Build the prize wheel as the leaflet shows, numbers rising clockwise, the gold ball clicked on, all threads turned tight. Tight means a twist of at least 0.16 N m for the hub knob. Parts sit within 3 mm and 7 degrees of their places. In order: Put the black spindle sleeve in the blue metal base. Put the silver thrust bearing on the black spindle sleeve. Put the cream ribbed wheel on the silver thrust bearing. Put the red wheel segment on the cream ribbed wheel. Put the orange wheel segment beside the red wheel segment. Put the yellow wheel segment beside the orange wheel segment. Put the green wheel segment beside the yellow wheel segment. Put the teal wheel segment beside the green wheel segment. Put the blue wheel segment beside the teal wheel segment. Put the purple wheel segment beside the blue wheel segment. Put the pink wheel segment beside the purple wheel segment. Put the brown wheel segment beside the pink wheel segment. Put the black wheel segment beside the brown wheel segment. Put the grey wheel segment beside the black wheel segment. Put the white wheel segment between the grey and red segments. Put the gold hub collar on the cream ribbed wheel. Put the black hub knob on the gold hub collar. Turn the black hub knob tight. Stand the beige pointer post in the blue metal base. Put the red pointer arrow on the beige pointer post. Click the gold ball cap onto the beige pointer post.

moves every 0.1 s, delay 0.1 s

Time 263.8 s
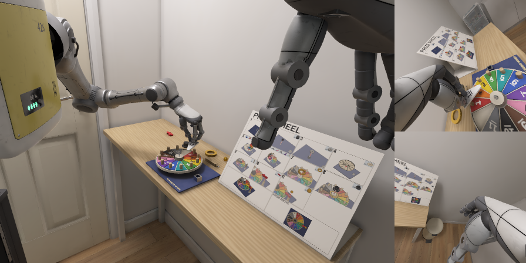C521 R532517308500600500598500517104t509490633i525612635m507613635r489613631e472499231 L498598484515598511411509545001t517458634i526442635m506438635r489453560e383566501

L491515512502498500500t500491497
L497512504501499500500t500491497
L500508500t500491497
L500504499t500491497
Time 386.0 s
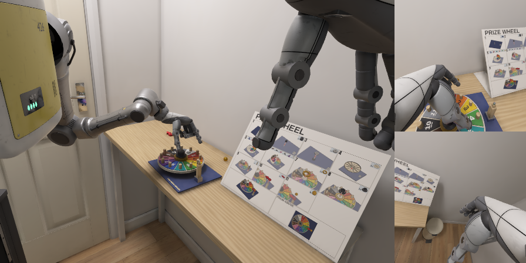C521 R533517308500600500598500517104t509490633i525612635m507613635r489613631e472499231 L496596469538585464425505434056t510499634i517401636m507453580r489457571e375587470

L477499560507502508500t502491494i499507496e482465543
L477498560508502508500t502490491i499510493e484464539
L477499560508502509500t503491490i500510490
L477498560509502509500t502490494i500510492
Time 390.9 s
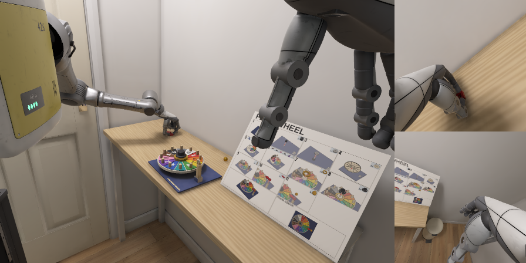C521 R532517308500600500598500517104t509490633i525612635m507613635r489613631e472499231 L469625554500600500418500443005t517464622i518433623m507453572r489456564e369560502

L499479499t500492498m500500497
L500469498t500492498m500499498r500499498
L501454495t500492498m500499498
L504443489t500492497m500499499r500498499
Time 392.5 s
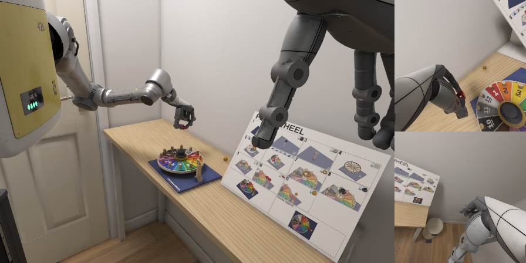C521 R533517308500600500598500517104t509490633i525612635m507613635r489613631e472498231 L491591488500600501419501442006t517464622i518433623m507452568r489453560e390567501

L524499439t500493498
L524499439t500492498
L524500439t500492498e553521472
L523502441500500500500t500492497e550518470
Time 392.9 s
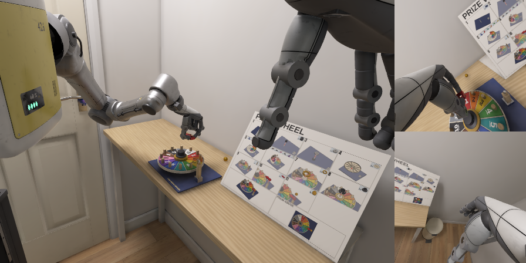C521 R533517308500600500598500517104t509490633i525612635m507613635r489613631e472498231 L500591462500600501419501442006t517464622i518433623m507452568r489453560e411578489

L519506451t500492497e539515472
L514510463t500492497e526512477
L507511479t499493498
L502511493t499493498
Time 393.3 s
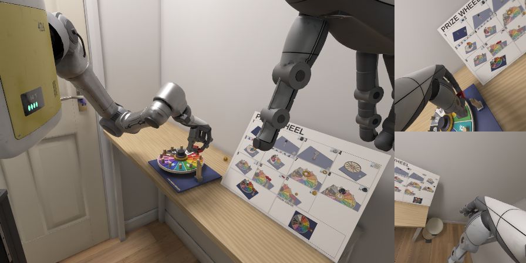C521 R533517308500600500598500517104t509490633i525612635m507613635r489613631e472498231 L506594446500600501419501442006t517464622i518433623m507452568r489453560e422582480

L499508500t499493498
L499504501t499492498
L499502501t499492498
Lt499492497
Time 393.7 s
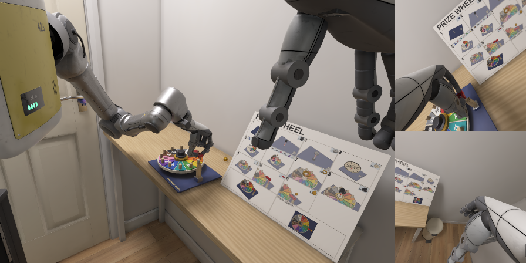C521 R532517308500600500598500517104t509490633i525612635m507613635r489613631e472498231 L506597445500600501419501442006t517464622i518433623m507452568r489453560e421583479

Lt499492497
Lt499492497
Lt499492498
Lt499492498
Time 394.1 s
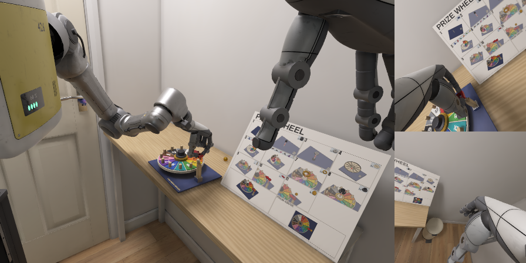C521 R533517308500600500598500517104t509490633i525612635m507613635r489613631e472499231 L506598445500600501419501442006t517464622i518433623m507452568r489453560e421583479

Lt499492498
Lt499492497
Lt499492497i501507498
Lt499492497
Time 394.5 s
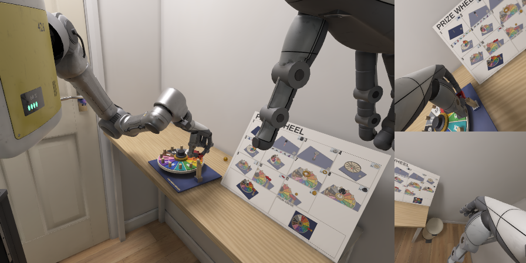C521 R533517308500600500598500517104t509490633i525612635m507613635r489613631e472499231 L506598445500600501419501442006t517464622i518433623m507452568r489453560e421583479

Lt499492497
L498500502t499493497
Lt499493498
Lt499493498
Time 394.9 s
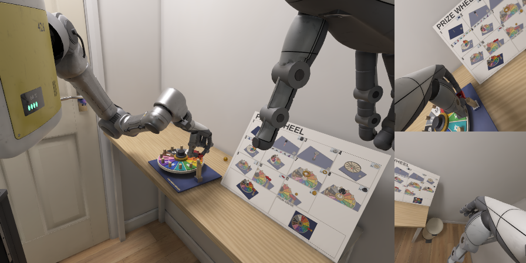C521 R533517308500600500598500517104t509490633i525612635m507613635r489613631e472499231 L506598445500600501419501442006t517464622i518433623m507452568r489453560e421583479

Lt499492498
Lt499492497
L499501501500500495500t500489496i502511495
L498504501501501487500t500488496i502512495
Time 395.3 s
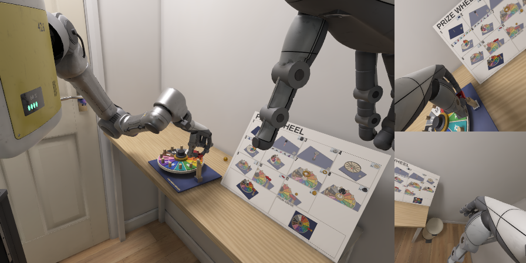C521 R533517308500600500598500517104t509490633i525612635m507613635r489613631e472499231 L506598445501600501419501442006t517464622i518433623m507452568r489453560e421583479

L496506501501501482500t500487496i502513495
L495507500499501480500t500487496e460502504
L496507501498500483500t500487495e465501503
L497508501499500488500t500486495
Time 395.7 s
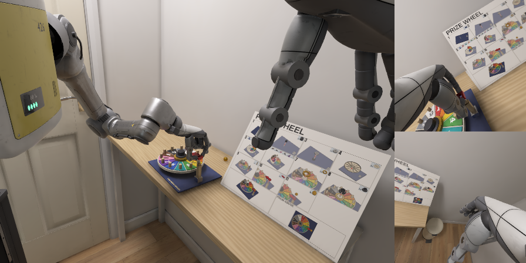C521 R532517308500600500598500517104t509490633i525612635m507613635r489613631e472499231 L506600446525597500421520442006t517464622i518434623m507452568r489453560e408584481

L498508500499500494500t500486495
L497506500t500487495
L497504501500500499500t500487495
L497502501t500487495
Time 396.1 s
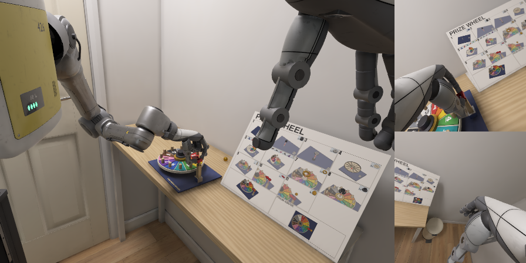C521 R533517308500600500598500517104t509490633i525612635m507613635r489613631e472499231 L506603446532595498423525442006t517464622i518434623m507452568r489453560e401585481

L498501501t500487495
L499501500t500487495
L499502500500500501500t500487495
L500501500500500504500t500487495
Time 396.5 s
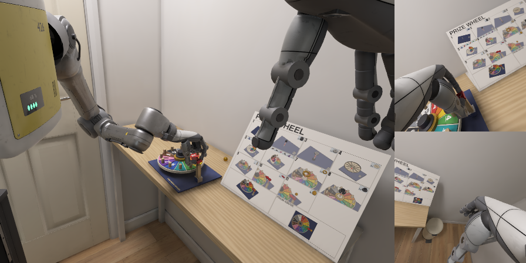C521 R532517308500600500598500517104t509490633i525612635m507613635r489613631e472499231 L506604446532595499423526442005t517464622i518434623m507452568r489453560e400585481

L501501501500500508500t500487495
L503501501501500512500t500487495
L502501500501500512500t500487495
Lt500487495
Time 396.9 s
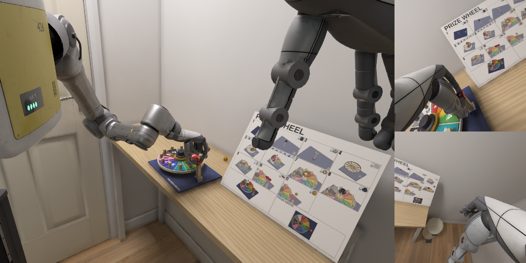C521 R533517308500600500598500517104t509490633i525612635m507613635r489613631e472499231 L506605446520598500420517442006t517464622i518434623m507452568r489453560e405585481

Lt500487495
Lt500487495
Lt500487496
Lt500487496
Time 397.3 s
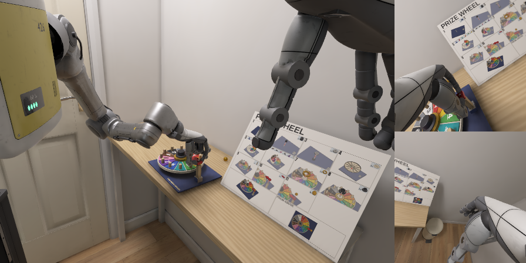C521 R532517308500600500598500517104t509490633i525612635m507613635r489613631e472499231 L506605446517599501419514442006t517464622i518434623m507452568r489453560e408585480

Lt500487495
Lt500487495
Lt499487495i502513494
Lt499487495
Lt499487495
L500501500501500505500t499487495
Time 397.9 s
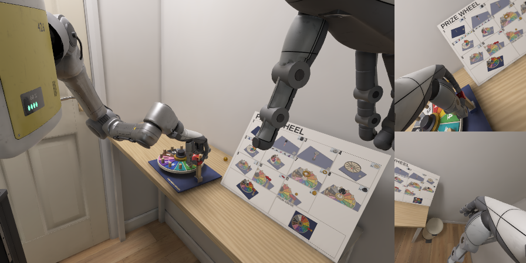C521 R533517308500600500598500517104t509490633i525612635m507613635r489613631e472499231 L506605446517599501419514442006t517464622i518434623m507452568r489453560e408585480

L503504500502500514500t499487495e529497499
L504504500502500516500t499493498i501506497
Lt500500501i500501500
Lt500501500i500499500
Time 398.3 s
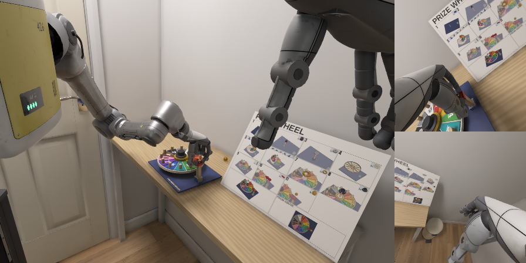C521 R533517308500600500598500517104t509490633i525612635m507613635r489613631e472498231 L507606446503600503418504443006t517464622i518434623m507452568r489453560e416584479

hold
Lt500501500i500499500
Lt500501500i500499500
L500498501t499505500i499495500m500500501
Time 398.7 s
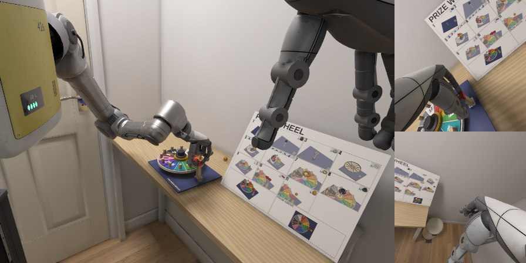C521 R532517308500600500598500517104t509490633i525612635m507613635r489613631e472498231 L507606445501600504418503443009t517466622i518432624m507452568r489453560e417584479

L499494500t499507500i499493500m500501506r500502505
L499489500m500502508
L498484501m500502508r500501506
L499483501m500500506r500501506
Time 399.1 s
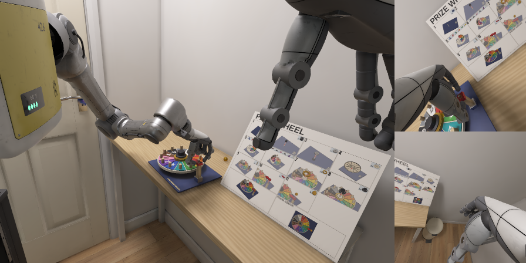C521 R533517308500600500598500517104t509490633i525612635m507613635r489613631e472499231 L507604445501600504418503443017t516473622i517425624m507453573r489455564e418584479

L499483501m500499504r500501505
L499488500r500501504
L499494500r500501502
Lm500500501
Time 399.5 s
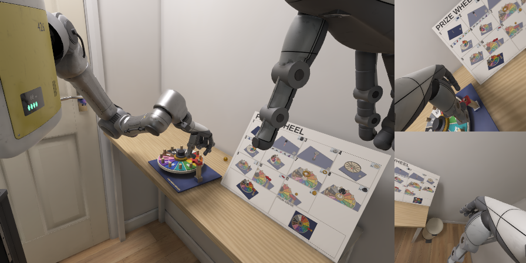C521 R533517308500600500598500517104t509490633i525612635m507613635r489613631e472498231 L507598445501600504418503443019t516474622i517425624m507453579r489456571e421583479

hold
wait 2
L499499501500501500500
hold
hold
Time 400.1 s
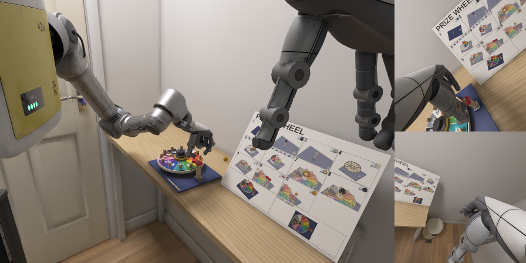C521 R533517308500600500598500517104t509490633i525612635m507613635r489613631e472498231 L507598445501600504418503443019t516474622i517424624m507453580r489457571e421583479

hold
Lt500501501i500499502m500500501
Lt498506506i500491508m499499512
Lt496519512i502477512m498486536
Lt494530510i506470509m499454550
Lt495528504i505474502m501440540
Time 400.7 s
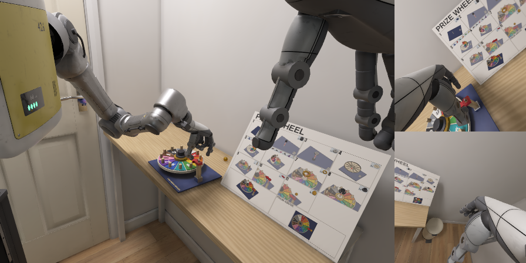C521 R533517308500600500598500517104t509490633i525612635m507613635r489613631e472498231 L507598445501600504418503443043t513486632i518407635m505447606r489457571e421583479

Li506489499m502451518
Lt499508498i504496499m501474502
hold
hold
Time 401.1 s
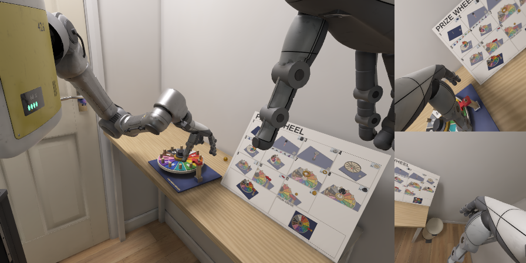C521 R533517308500600500598500517104t509490633i525612635m507613635r489613631e472498231 L507598445501600504418503443104t509509633i525388635m507389635r489457571e421583479

L499496501t501495500i500505500m500505500
L500492502t501491501i500508501m500509501
L504489510500505500500t502489501i500510500m500511500e505491513
L510491520501511500500t502489501i500510500m500511500e500483525
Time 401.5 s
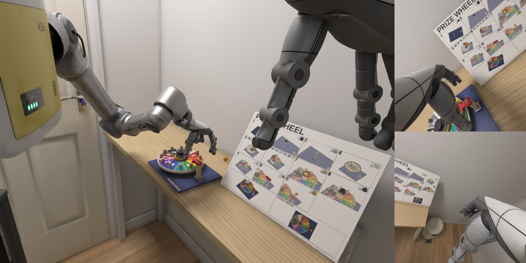C521 R533517308500600500598500517104t509490633i525612635m507613635r489613631e472499231 L508595447501600504416503445089t510502634i525396636m506396636r489457571e422582481

L518500534502521500500t502489500i500510500m500511500
L523511542502531500500t502489500i500510500m500511500
L523516544502536500500t502490500i500511500m500511500
L521515541503537499500t502490500i500511500m500511500
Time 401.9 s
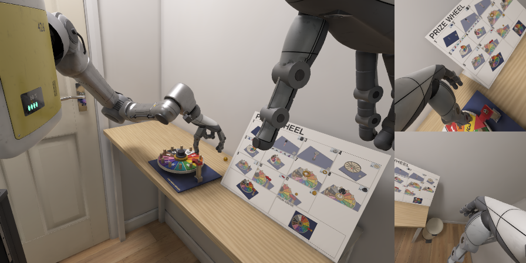C521 R533517308500600500598500517104t509490633i525612635m507613635r489613631e472499231 L516598459501600507403502475065t512490634i525408636m506408635r489457571e419573493

L520514539503537498500t502490500i500511500m500511500
L520515538502536497500t501491500i500511500m500511500
L521516540501536497500t501491500i500506500m500505500
L522516541501535497500t500498500i500505500m500505500
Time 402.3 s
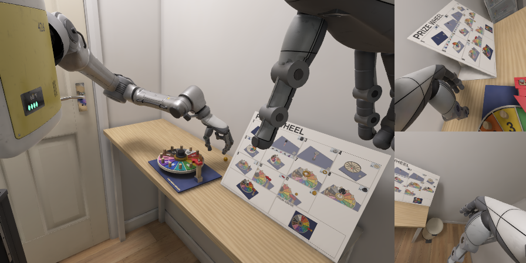C521 R532517308500600500598500517104t509490633i525612635m507613635r489613631e472499231 L527606477507599509406504534038t514477634i525423636m506423635r489457571e418551511

L521514540501529497500t500497500
L518512536501522497500t500499500m500502500
L512507525501514498500t501491499i500505499m500504499r500500498
L507503514500508499500t500498500i500501500m501500500r500499500
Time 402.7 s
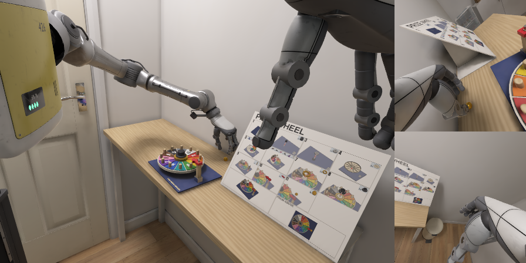C521 R533517308500600500598500517104t509490633i525612635m507613635r489613631e472498231 L536611490513599507423506563031t515473634i525426635m506426635r489457571e427538515

L502501505r500500501
Li500498500r500500501
hold
L499499500t500501500
hold
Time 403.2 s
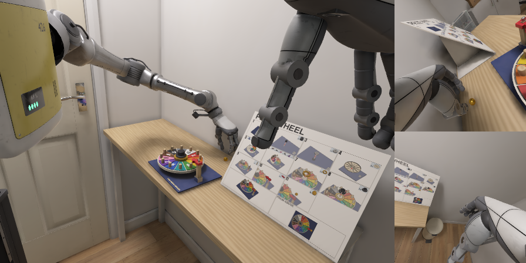C521 R532517308500600500598500517104t509490633i525612635m507613635r489613631e472498231 L537611492513599506425506565031t515473634i525426635m507425635r489457571e429538515

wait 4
L499499499
hold
hold
L499499499
hold
L499500499
L499507499501501499500
L500514499
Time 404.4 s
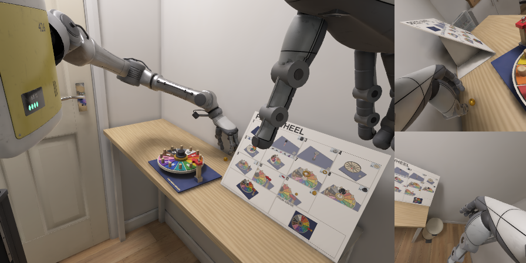C521 R532517308500600500598500517104t509490633i525612635m507613635r489613631e472498231 L537612492513599506425506565032t515473634i525426635m507425635r489457571e429538515

L500520499
L499521500t500498500i500501500m499502500
L498517499t501495500i500504500m499505500
L498510500
